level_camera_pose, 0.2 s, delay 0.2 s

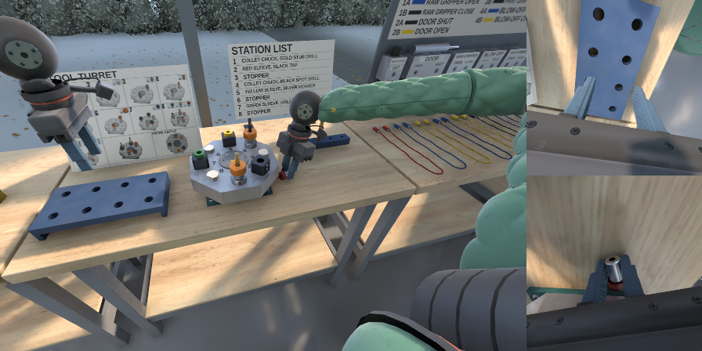R 78 443 524, -17 98 -13, 60 0 -80, 19. L -384 283 389, 0 100 0, 26 1 -97, 51. Base. Camera 458, 0 65 76, 100 0 0
R520611381483598487560500420019 L404571347500600500526501403051 B500500500

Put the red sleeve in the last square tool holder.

R535604385483598488555500417000
